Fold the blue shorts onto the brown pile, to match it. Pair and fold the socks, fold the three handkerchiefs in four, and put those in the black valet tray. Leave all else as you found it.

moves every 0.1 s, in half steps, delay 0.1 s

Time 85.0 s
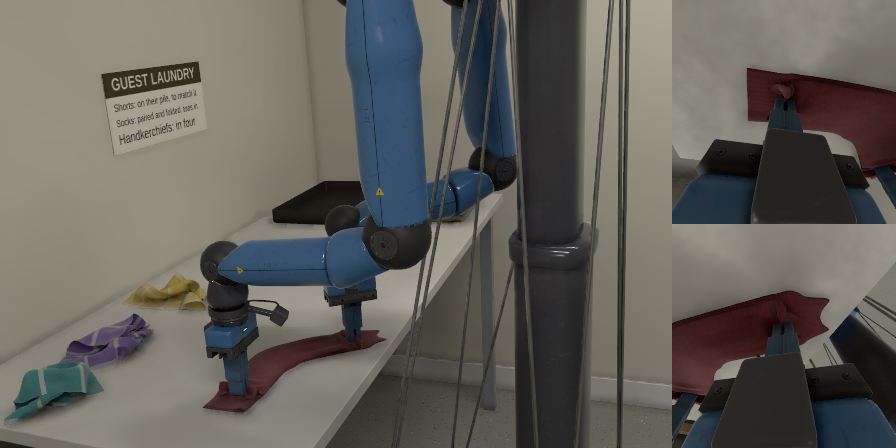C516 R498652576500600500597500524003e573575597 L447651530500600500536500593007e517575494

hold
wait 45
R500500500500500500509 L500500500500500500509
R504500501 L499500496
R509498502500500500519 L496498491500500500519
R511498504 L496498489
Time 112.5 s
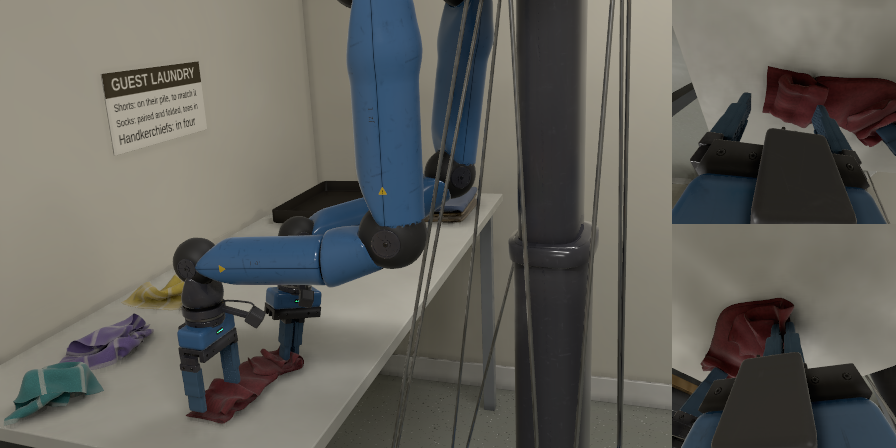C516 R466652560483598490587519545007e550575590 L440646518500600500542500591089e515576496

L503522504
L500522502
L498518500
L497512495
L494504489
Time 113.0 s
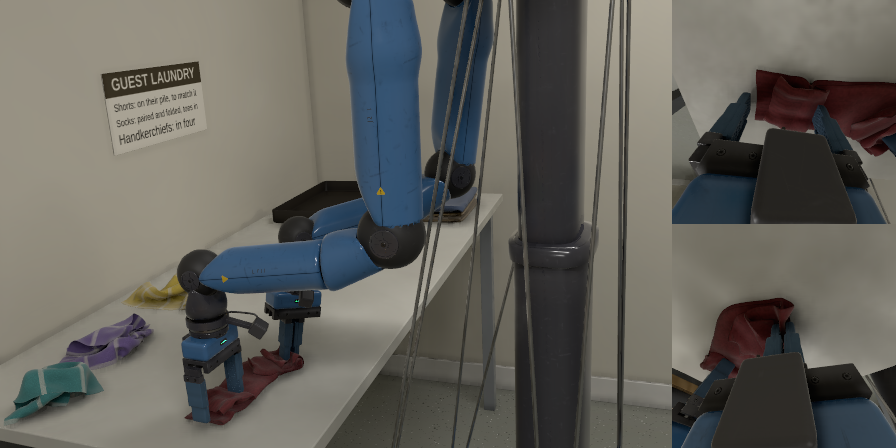C516 R466652560483598490587519545007e550575590 L440652519500600500542500591090e514576496

L490502480
L488504472
L485504468
L485502466498500500496
L483500465
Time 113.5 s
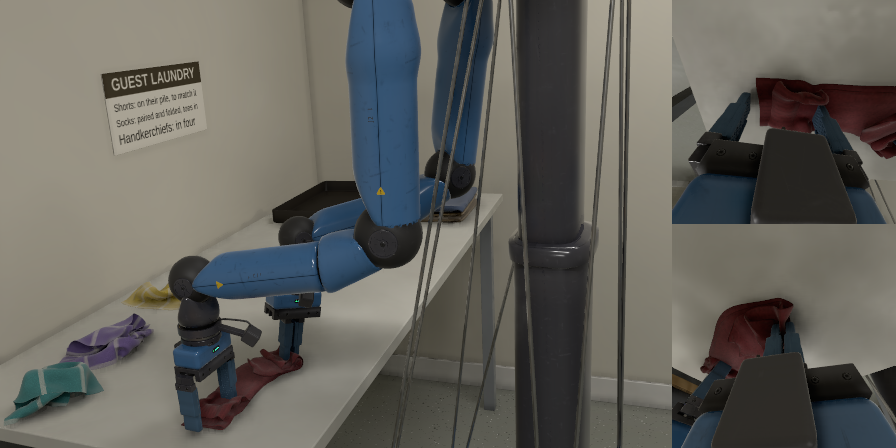C516 R466652560483598490587519545007e550575590 L438652514500600501542499591091e513576497

L482500463498500500492
L482500463
L483500465500500500495
L483500465
L485500466498500500493
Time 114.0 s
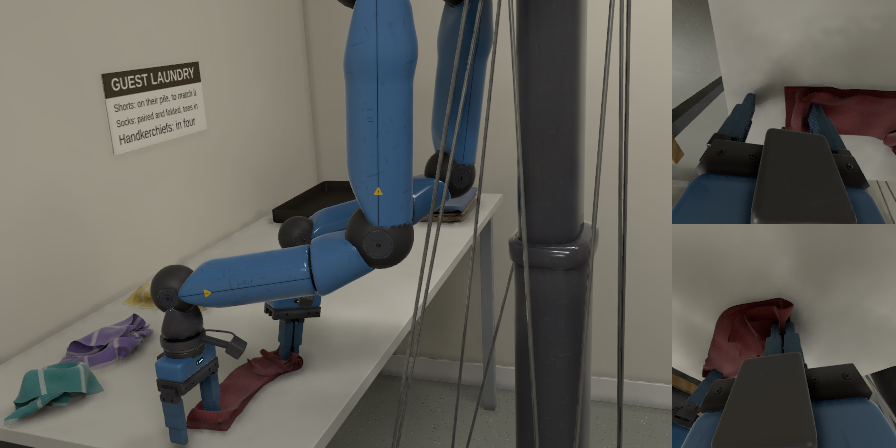C516 R466652560483598490587519545007e550575590 L433652504500600500542499591078e510576497

L486494472498498502500
L485484479501498504491
L485462485501496506500
L482442491502496508494
L480438502504496509500
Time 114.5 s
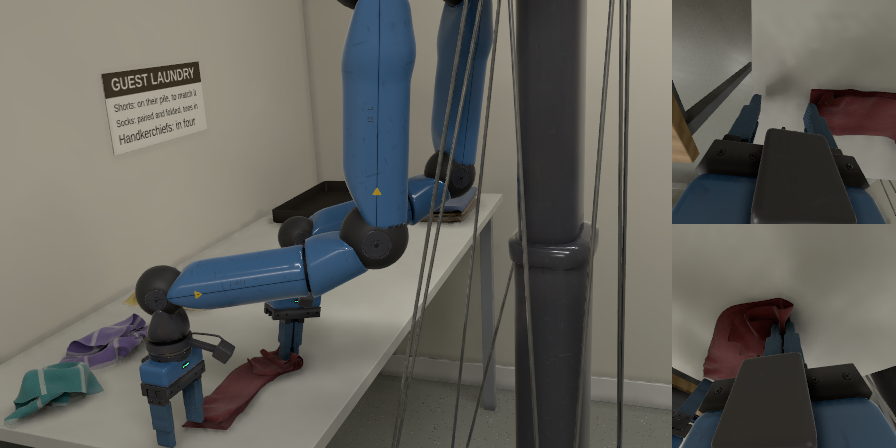C516 R466652560483598490587519545007e550575590 L429648497498600501541500591062e509576497

L479444515507498513496
L475452528507500515500
L473458536505500515500
L476468533505500513500
L483478526504500509500
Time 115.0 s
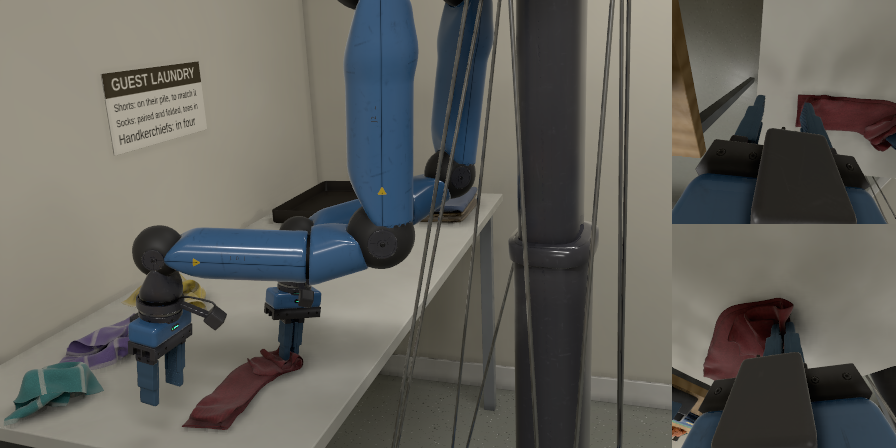C516 R466652560483598490587519545007e550575590 L422633502485599506539500592052e511576497

L491490514
L495498505502500500503
L498500500502500500500
hold
hold
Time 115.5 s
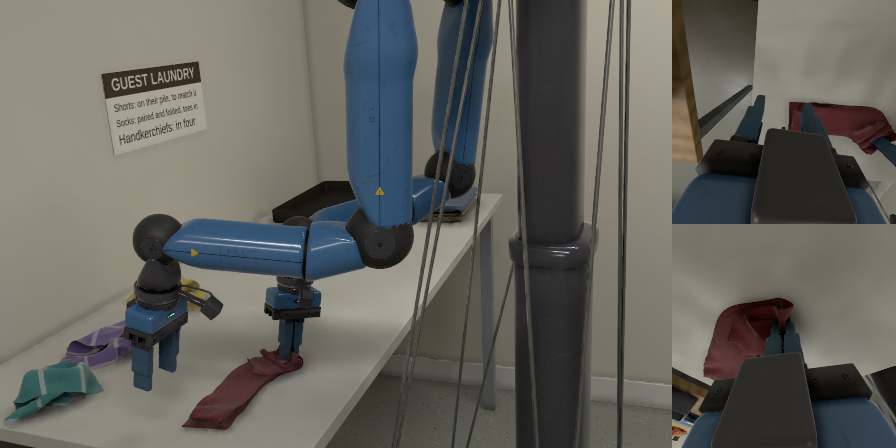C516 R466652560483598490587519545007e550575590 L420630505481598508539500592052e510576497

L500500500500500500503
L500500500500500500495
hold
hold
R504496507 L500500500500500500505
R509492514502498498500
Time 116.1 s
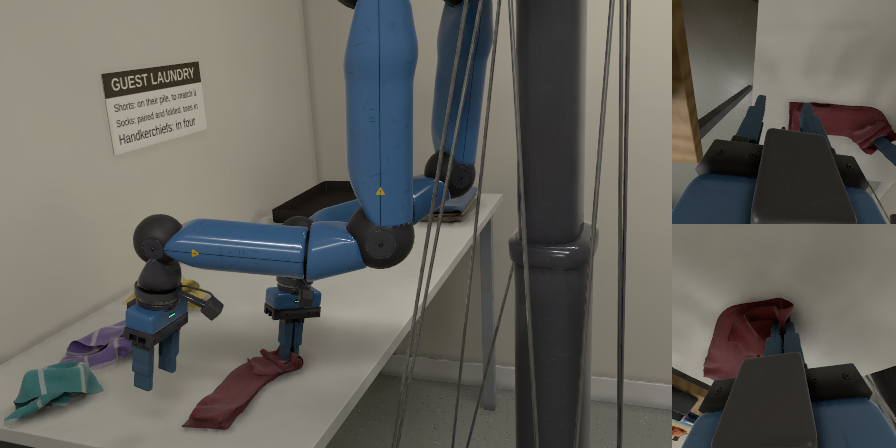C516 R466652560483598490587519545007e550575590 L420630505481598508539500592050e511576497

R515486525503496495500
R519478535503496495500
R523474542504496497500
R525472550504494497500
R528472556503492495500
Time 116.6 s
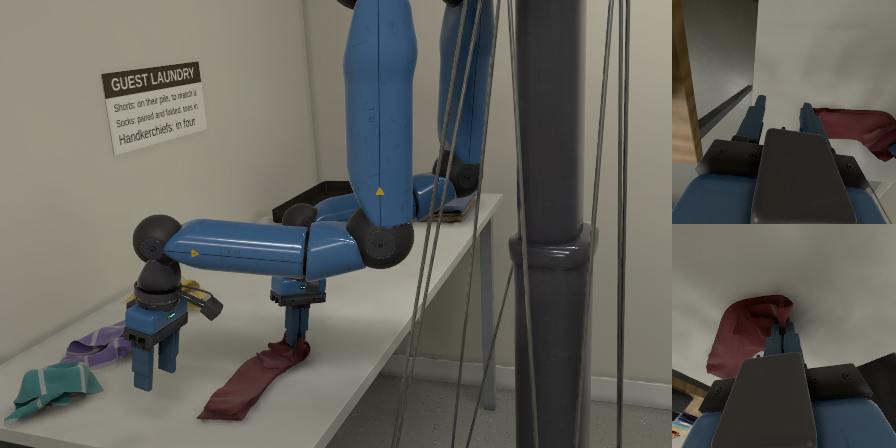C516 R470647568486599492586516548006e555575592 L420630505481598508539500592050e511576497

R529474559501492496500
R529474563502492498500
R532474565504492497500
R532476567504492497500
R530476567502492498500
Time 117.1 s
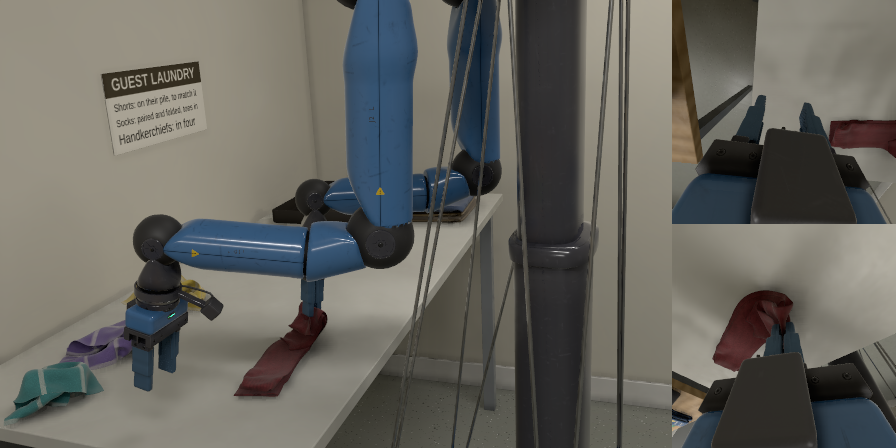C516 R479639585490599492583513555006e564576593 L420630505481598508539500592050e511576497

R530476565504492497500
R528476566504492497500
R528478568503490495500
R529478572503490495500
R527478572505490495500
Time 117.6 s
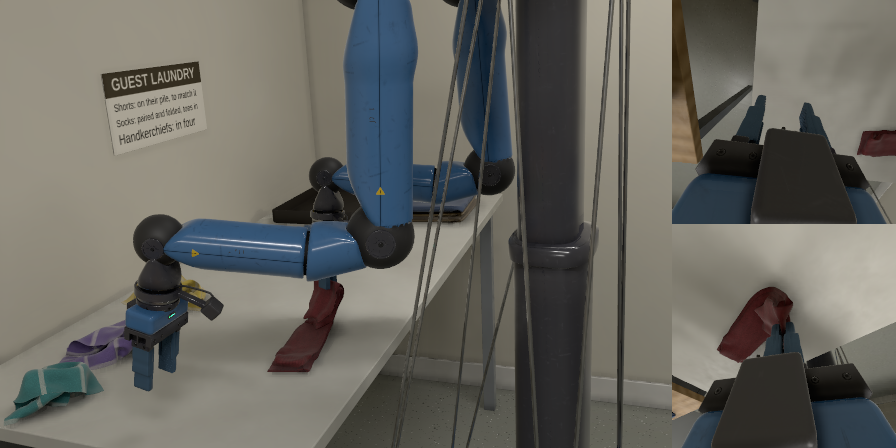C516 R487632603493600493578510562006e569575591 L420630505481598508539500592050e511576497

R525478570505488497500
R518478558504488497500
R510480541503488495500
R500484520505488495500
R492486500505488497500
